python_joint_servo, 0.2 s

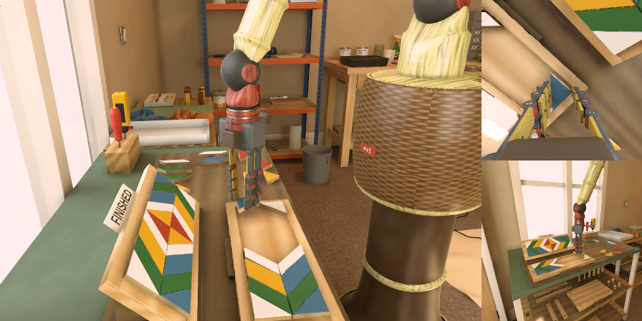R joints -6 31 41 83 0 25 -24, 588 63 70, 0 0 -100, 51 -86 0, 38. Torso joints 373. Base. Camera 837 759 445, -31 -88 -37, -94 34 -1
arm.servo_j([-0.111, 0.545, 0.708, 1.444, 0.002, 0.443, -0.426])
arm.gripper.move(0.038)
torso.move(0.373)
base.move(0.000, 0.000, 0.000)

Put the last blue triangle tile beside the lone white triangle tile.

arm.servo_j([-0.106, 0.553, 0.710, 1.439, 0.002, 0.437, -0.431])
arm.gripper.move(0.030)
